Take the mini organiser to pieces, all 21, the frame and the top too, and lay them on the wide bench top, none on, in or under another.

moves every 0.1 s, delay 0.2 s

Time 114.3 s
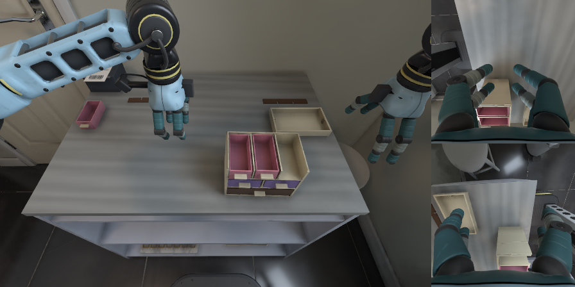C553 R582590324500600499497499400111t519429629i519571629m481571629r481429629e619552260 L479589327499600500504500600033t519524631i519475631m481476631r481524631e409548298 E500553

L567497471
L567498471
L566498471
L564498471
L562498472
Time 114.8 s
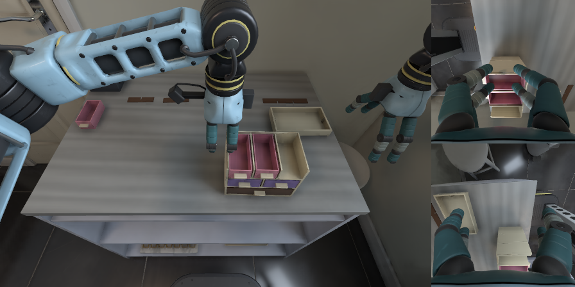C553 R582589324500600499497499400111t519429629i519571629m481571629r481429629e619552260 L502587317499600499504501600033t519524631i519475631m481476631r481524631e426545303 E500553

L554498475
L546499479
L536502483
L528505487
L519511491
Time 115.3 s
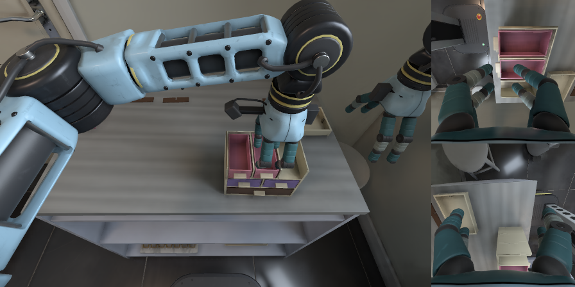C553 R582589324500600499497499400111t519429629i519571629m481571629r481429629e619552260 L524586308499600499504501600033t519524631i519475631m481476631r481524631e447543303 E500553

L512516494
L506519497
L502517498
L500512498
hold
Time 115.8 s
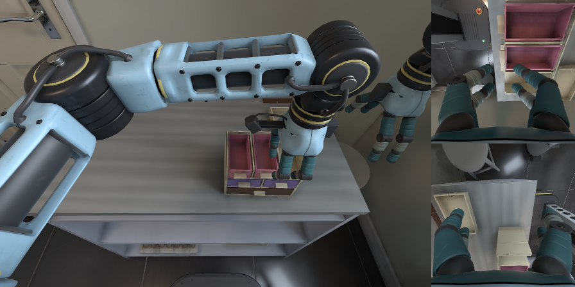C553 R582589324500600499497499400111t519429629i519571629m481571629r481429629e619552260 L531591305499600499504501600033t519524631i519475631m481476631r481524631e455544301 E500553

hold
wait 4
L498499499
hold
L498500500
hold
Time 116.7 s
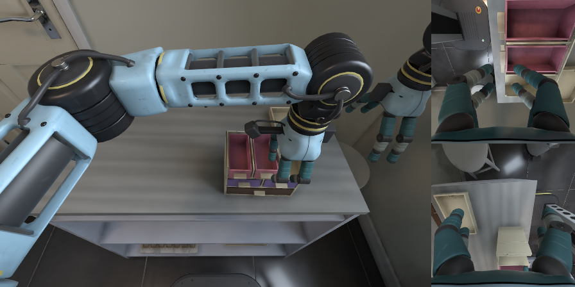C553 R582589324500600499497499400111t519429629i519571629m481571629r481429629e619552260 L531594305500600499504501600033t519524631i519475631m481476631r481524631e455546301 E500553

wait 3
L499500499
L499502499
L499505499
L499507499
L499507499
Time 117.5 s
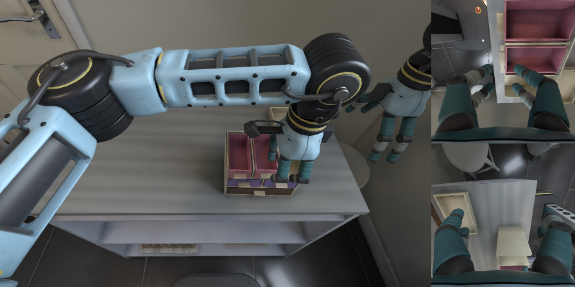C553 R582589324500600499497499400111t519429629i519571629m481571629r481429629e619552260 L531594305500600499504501600033t519524631i519475631m481476631r481524631e454546302 E500553

L499507499
L499507499
L499508499
L499508499
L499508499
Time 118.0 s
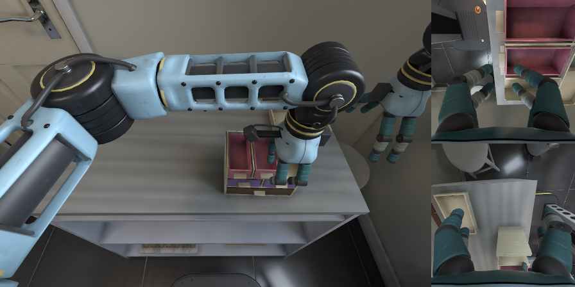C553 R582589324500600499497499400111t519429629i519571629m481571629r481429629e619552260 L531597305500600499504501600033t519524631i519475631m481476631r481524631e454547302 E500553

L499508499
L499508499
L499508499
L499507499
L499507499
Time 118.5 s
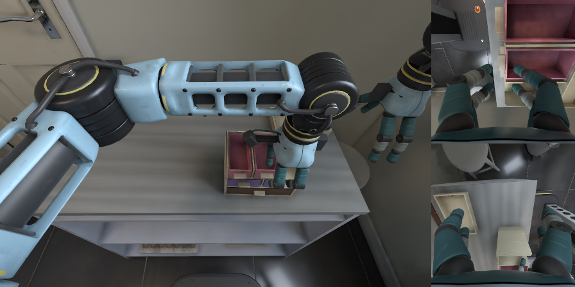C553 R582589324500600499497499400111t519429629i519571629m481571629r481429629e619552260 L531600305500600499504501600033t519524631i519475631m481476631r481524631e454549302 E500553

L499505499
hold
hold
hold
L499500499t500497500i500504500m500503500r500497500
